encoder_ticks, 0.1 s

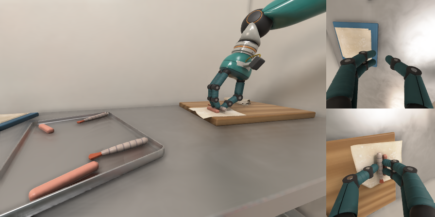R joints 128 96 -109 106 122 -62 -55, 491 -306 892, 6 36 -93, 16 92 36, 8, tips 0 -14 145, 12 11 146, -12 11 146. L joints 112 93 -76 114 96 -81 47, 506 311 935, 21 0 -98, -98 1 -21, 21, tips 0 20 145, 12 -19 147, -12 -18 147. Torso joints 383. Base. Head -18 12. Camera 184 -29 960, 93 -30 -21, -31 -95 0
3509,3146,813,3256,3434,1343,1422,8,0,-14,145,12,11,146,-12,11,146,3321,3102,1189,3347,3136,1129,2587,21,0,20,145,12,-19,147,-12,-18,147,383,0,0,2048,1844,2184

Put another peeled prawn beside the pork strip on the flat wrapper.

3507,3144,812,3256,3431,1344,1424,0,0,-12,145,12,9,146,-12,9,146,3321,3102,1189,3346,3136,1129,2586,21,0,19,146,12,-19,147,-12,-18,147,383,0,0,2048,1844,2184
